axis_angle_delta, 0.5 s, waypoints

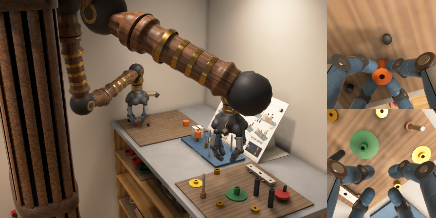R 541 -235 161, 0 0 -100, 0 100 0, 40, tips 0 -30 179, 30 0 179, 0 30 179, -30 0 179. L 473 498 42, 0 0 -100, 41 -91 0, 25, tips 0 24 176, 23 0 176, 0 -21 175, -22 0 175. Base. Camera -222 -1219 826, 41 83 -36, 89 -45 -1

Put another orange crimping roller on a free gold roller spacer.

right position: 0.0 0.0 0.0; gripper: 3.9; thumb: 0.0 0.0 0.0; index: 0.0 0.0 0.0; middle: 0.0 0.0 0.0; ring: 0.0 0.0 0.0
left position: 3.9 -6.1 4.5; rotation: 0.02 -0.01 -1.00 6.5; gripper: 1.0; thumb: 0.0 -1.9 -1.2; index: -2.9 0.0 -1.9; middle: 0.0 2.7 -1.8; ring: 2.8 0.0 -1.9
base: 0.0 0.0 0.0
